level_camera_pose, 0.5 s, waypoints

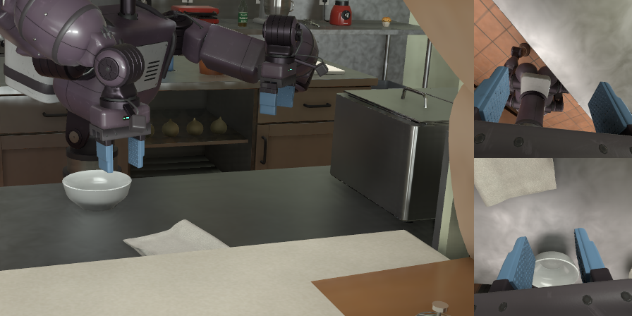R -193 374 1254, 1 100 2, -81 2 -59, 48. L 108 347 1675, 0 100 0, -43 0 -90, 94. Camera 521, 1 28 96, 100 -4 0
R452594564501600502419502441048 L527587669500600500457500410094

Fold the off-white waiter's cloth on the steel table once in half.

R450593566501600502419502441049
